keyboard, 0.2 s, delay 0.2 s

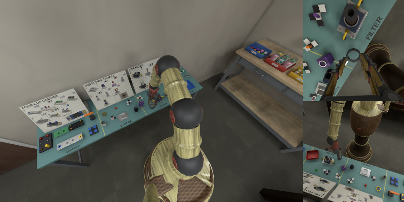R 7 980 581, -6 99 -10, 85 0 -52, 49. Camera 1062, 0 84 54, 100 0 0

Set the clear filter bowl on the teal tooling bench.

> f9 s1 x10
